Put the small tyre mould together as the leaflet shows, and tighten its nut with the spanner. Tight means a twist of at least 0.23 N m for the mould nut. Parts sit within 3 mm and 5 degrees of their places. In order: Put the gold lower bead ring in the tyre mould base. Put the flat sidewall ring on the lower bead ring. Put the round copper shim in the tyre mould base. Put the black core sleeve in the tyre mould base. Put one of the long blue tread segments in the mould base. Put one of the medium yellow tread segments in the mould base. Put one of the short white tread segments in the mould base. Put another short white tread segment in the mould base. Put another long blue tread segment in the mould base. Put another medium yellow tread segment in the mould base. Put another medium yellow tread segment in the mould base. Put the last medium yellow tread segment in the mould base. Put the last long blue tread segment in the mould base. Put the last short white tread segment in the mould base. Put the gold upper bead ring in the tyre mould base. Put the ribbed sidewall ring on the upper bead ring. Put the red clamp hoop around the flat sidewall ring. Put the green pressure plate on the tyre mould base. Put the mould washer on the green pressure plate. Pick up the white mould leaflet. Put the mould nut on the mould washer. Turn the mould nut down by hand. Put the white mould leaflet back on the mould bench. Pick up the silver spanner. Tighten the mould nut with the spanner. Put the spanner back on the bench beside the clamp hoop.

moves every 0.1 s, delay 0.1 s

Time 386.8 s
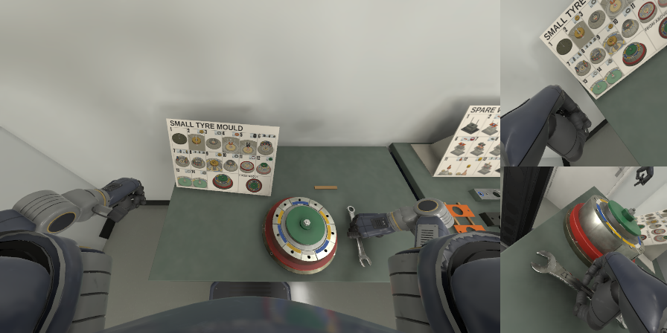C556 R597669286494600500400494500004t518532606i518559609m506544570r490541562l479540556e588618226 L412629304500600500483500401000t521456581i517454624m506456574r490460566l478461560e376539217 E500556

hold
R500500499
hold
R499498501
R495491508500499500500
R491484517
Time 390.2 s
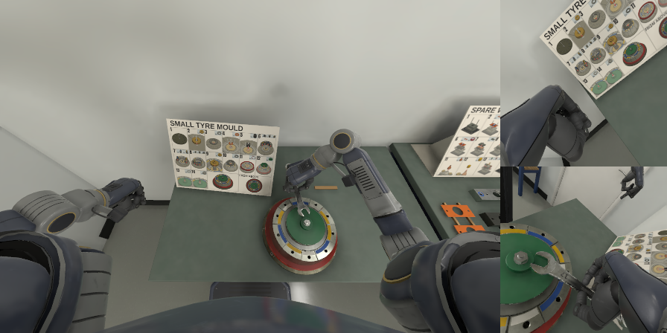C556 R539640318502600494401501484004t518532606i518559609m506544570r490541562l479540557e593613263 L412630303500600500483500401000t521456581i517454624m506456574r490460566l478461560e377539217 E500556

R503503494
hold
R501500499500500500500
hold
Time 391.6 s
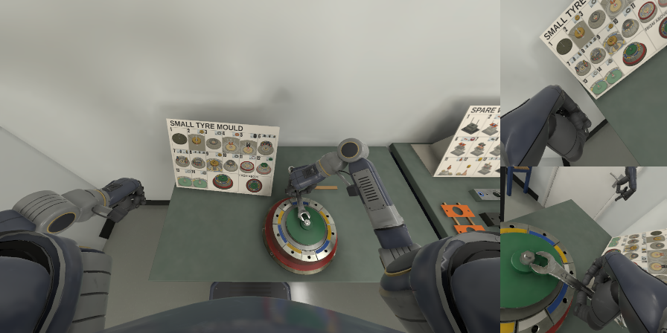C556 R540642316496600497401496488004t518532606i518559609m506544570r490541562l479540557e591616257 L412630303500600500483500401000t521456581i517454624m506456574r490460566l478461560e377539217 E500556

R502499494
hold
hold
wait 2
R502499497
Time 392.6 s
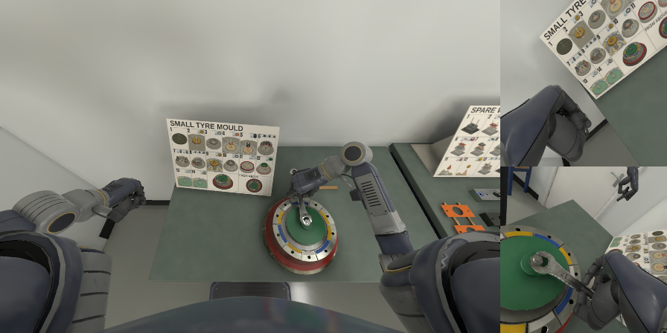C556 R542642313497600497401497489004t518532606i518559609m506544570r490541562l479540557e590617253 L412630303500600500483500401000t521456581i517454624m506456574r490460566l478461560e377539217 E500556

R501499498500500500500
hold
R502499499500502500500
R507499499500508500500
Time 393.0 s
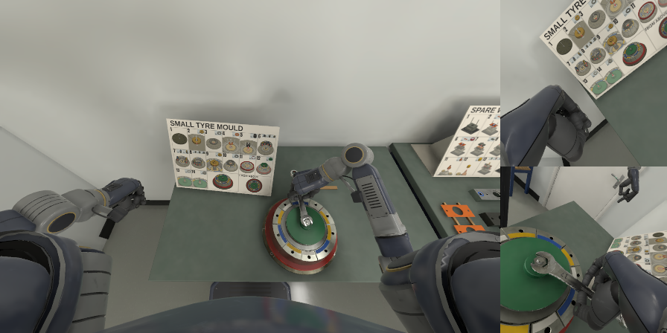C556 R542642312496600497401496488004t518532606i518559609m506544570r490541562l479540557e590618252 L412630304500600500483500401000t521456581i517454624m506456574r490460566l478461560e377539217 E500556

R511499500500514500500
R513499499500517500500
R514499498500517500500e490507480
R514500498500517500500e488507481
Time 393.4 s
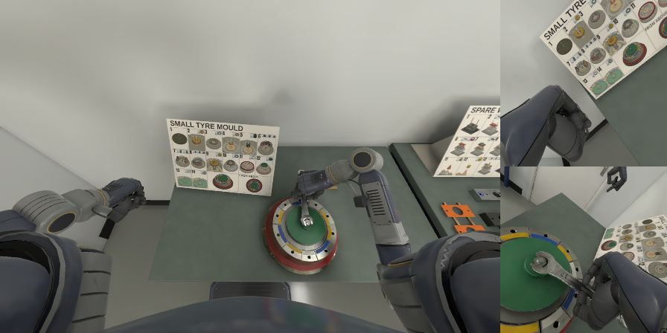C556 R546642312496600498400496507004t518532606i518559609m506544570r490541562l479540557e586620246 L412630304500600500483500401000t521456581i517454624m506456574r490460566l478461560e377539217 E500556

R513500497500517500500e484508481
R513499496500517499500e481509482
R512499495500516499500e479508485
R507499496500510500500e486505491
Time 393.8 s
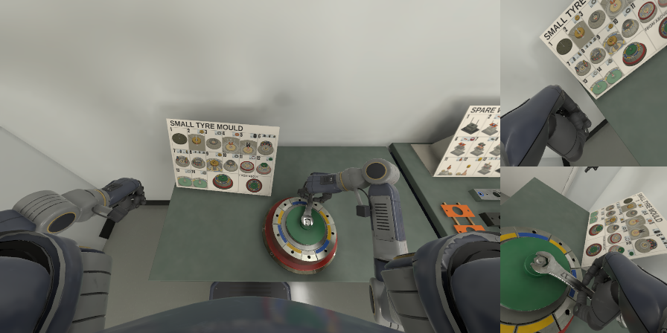C556 R552642311496600499406496533004t518532606i518559609m506544570r490541562l479540557e579624238 L412630304500600500483500401000t521456581i517454624m506456574r490460566l478461560e376539217 E500556

hold
R501500499
hold
R502499498500501500500
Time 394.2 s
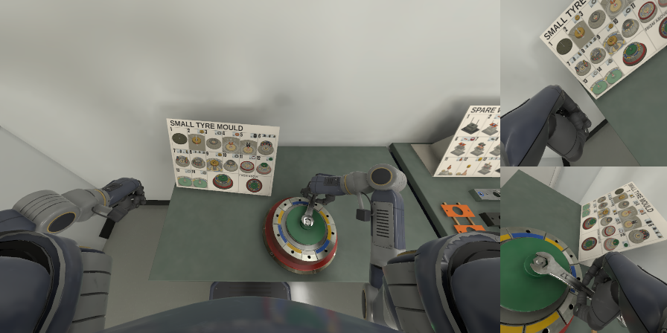C556 R554642311495600499409496541004t518532606i518559609m506544570r490541562l479540557e576625235 L412629304500600500483500401000t521456581i517454624m506456574r490460566l478461560e377539217 E500556

R506499496500508500500
R511499494500515500500e462510493
R513499492501518500500e439512502
R512499491501519499500
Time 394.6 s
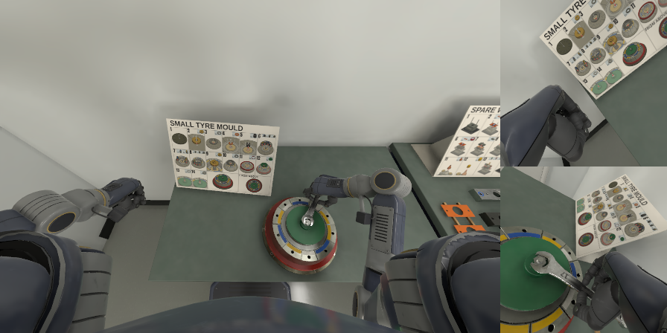C556 R556642309495600500415496552004t518532607i518559609m506544570r490541562l479540557e567627234 L412629304500600500483500401000t521456581i517454624m506456574r490460566l478461560e376539217 E500556

R511499491500519499500
R510499490499517500500e453496513
R507500492499510500500t498502498i501495497
hold
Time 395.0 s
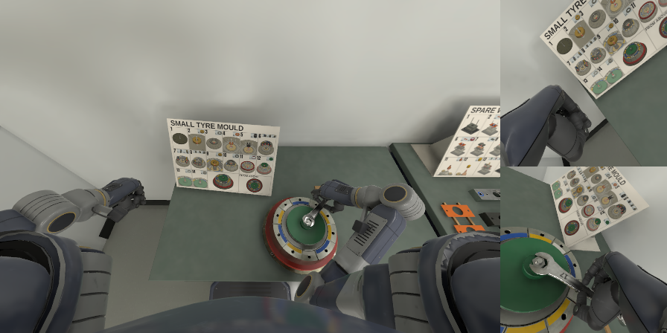C556 R561642306496600502433495574004t518532606i518559609m506544570r490541562l479540557e539628240 L412630304501600500483500401000t521456581i517454624m506456574r490460566l478461560e377539217 E500556

hold
hold
R505499495500508500500e487497501
R509500489500516500500e473493501
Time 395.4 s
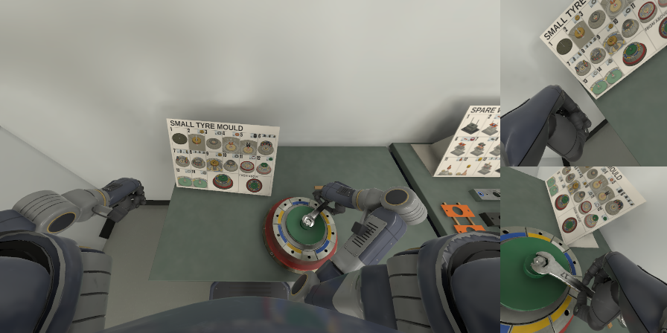C556 R561642305496600502435496575004t517532606i518559609m506544570r490541562l479540557e536628241 L412630304500600500483500401000t521456581i517454624m506456574r490460566l478461560e377539217 E500556

R509500487500519500500e471492498
R508499486500519500500e474491495
R508499485499518500500e475491494
R507500486499517500500e477490492
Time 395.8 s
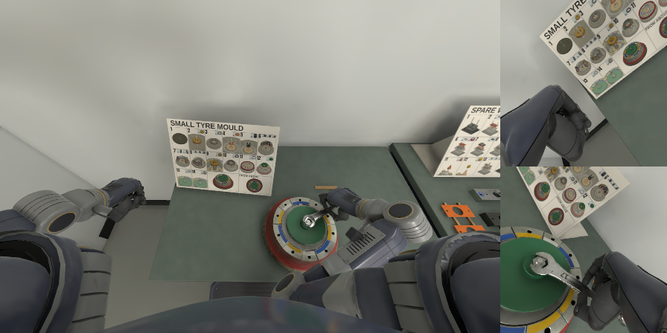C556 R565642300496600503457496590004t517532606i518559609m506544570r490541562l479540557e524624240 L412630304501600500483500401000t521456581i517454624m506456574r490460566l478461560e377539217 E500556

R504500491500511500500e486493493
hold
R502499498
hold
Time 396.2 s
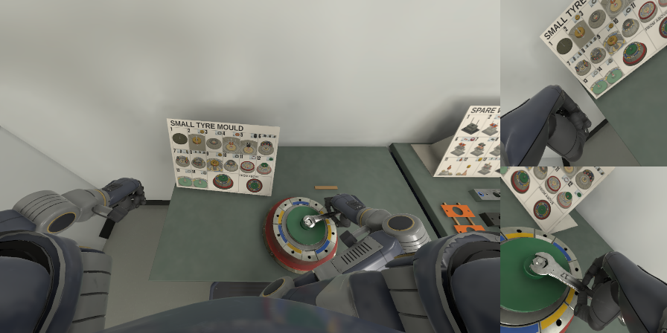C556 R566642297497600503473496596004t517532606i518559609m506544570r490541562l479540557e518621238 L412630304501600500483500401000t521456581i517454624m506456574r490460566l478461560e377539217 E500556

R502499497500500500500
R503500494500505500500
R503500490500510500500
R503499489500513500500
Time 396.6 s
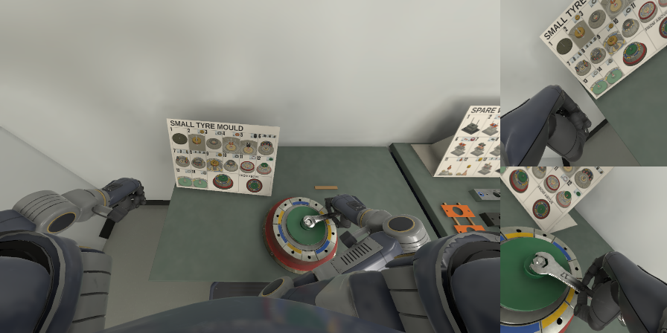C556 R567642296497600503476496597004t517532606i518560609m506544570r490541562l479540557e516621237 L412630304500600500483500401000t521456581i517454624m506456574r490460566l478461560e377539217 E500556

R503499489500512500500
R502500492500507500500t500501498m500500501
hold
hold
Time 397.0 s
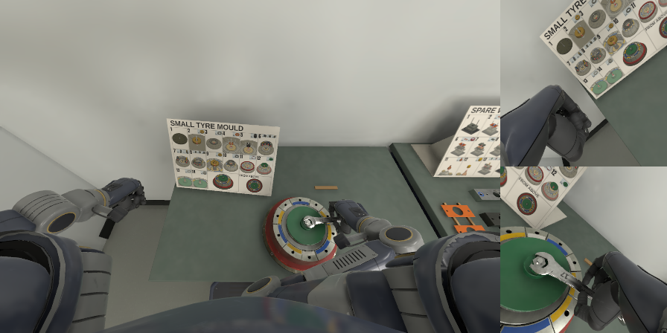C556 R567642292498600503492496600004t517532606i518560609m506544570r490541562l479540557e508615238 L412630303501600500483500401000t521456581i517454624m506456574r490460566l478461560e377539217 E500556

R501499498500500500500
hold
Rt500503498
R501500500500497500500i501493497m500500499
